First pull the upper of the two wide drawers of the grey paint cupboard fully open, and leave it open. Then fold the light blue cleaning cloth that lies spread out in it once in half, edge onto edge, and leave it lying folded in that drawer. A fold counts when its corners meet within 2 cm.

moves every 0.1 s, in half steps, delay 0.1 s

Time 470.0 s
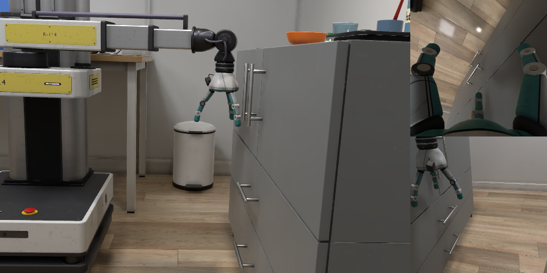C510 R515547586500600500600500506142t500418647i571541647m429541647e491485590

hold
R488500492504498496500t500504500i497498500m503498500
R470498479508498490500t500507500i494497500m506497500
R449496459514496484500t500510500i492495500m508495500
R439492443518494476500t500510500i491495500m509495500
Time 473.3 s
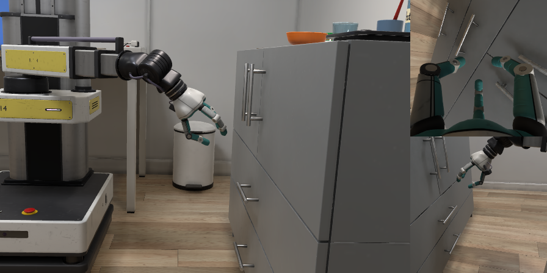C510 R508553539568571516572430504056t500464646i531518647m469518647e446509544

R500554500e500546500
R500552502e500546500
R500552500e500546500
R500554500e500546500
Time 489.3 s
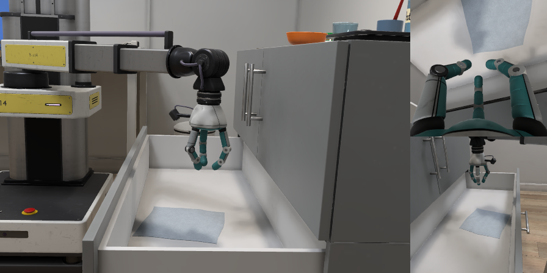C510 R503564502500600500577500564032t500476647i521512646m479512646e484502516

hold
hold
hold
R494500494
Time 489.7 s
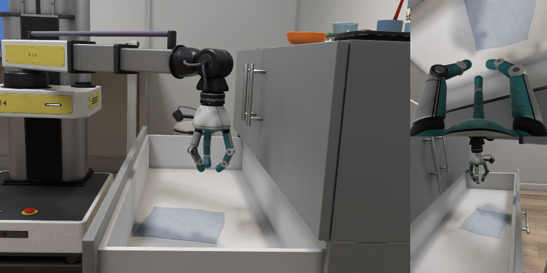C510 R504564500500600500578500562032t500476647i521512646m479512646e484502515

R488500490
R490500492
R496500496
hold
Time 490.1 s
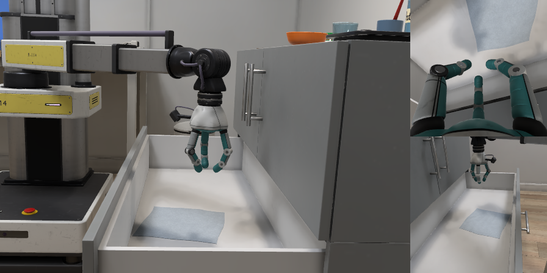C510 R503564498500600500578500563032t500476647i521512646m479512646e483502514

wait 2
R500502500
R500512500e498512502
R500524500e498524502
R500536500e498536502
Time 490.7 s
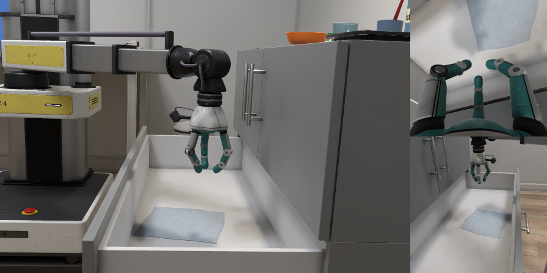C510 R503565498500600500578500563032t500476647i521512646m479512646e483504514

R500546500e498542502
R500556500e498546502
R500560500e498546502
R500560500e498546502
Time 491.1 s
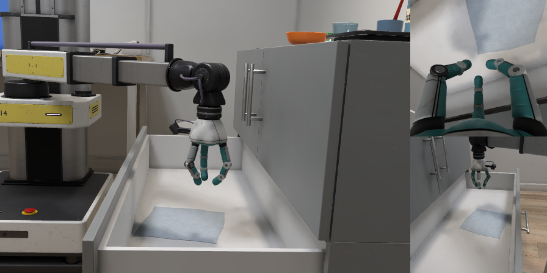C510 R503574498500600500578500563032t500476647i521512646m479512646e483514514

R500558500e498546502
R500560500e498546502
R500558500e498546502
R500560500e498546502
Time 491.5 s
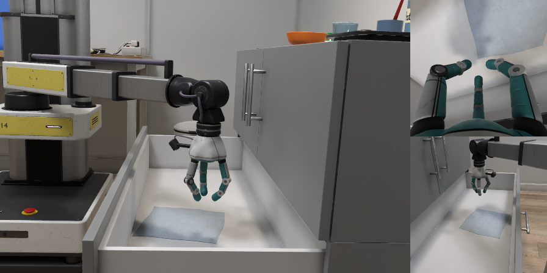C510 R503584498500600500578500563032t500476647i521512646m479512646e483524514

R500558500e498546502
R500558500e498546502
R500558500e498546502
R500558500e498546502
